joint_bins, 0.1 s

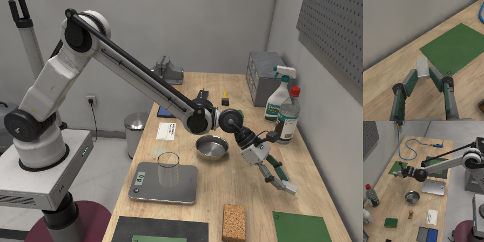R joints 6 42 125 -28 44 -143, 930 -168 961, 68 -39 -62, -50 -86 -1, 26. Torso joints 243. Camera 666 -751 1558, -7 83 -56, 100 10 1

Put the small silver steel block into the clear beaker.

129 118 124 136 141 127 29 128
